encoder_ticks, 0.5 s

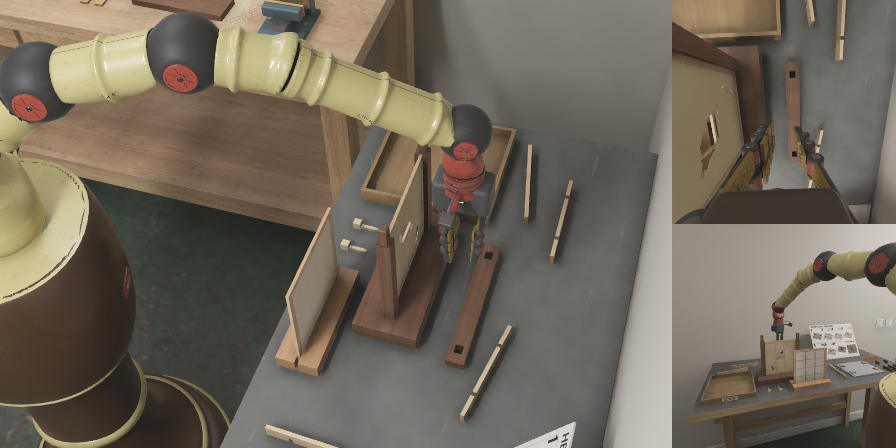R joints 4 54 15 50 0 60 -73, 825 -59 154, 1 0 -100, 93 -37 1, 30. Torso joints 355. Camera 690 -983 1355, -5 64 -77, 100 -3 -9
2097,2660,2217,2620,2047,2730,1223,30,355

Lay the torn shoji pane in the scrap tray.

2075,2511,2224,2720,2048,2780,1245,30,355
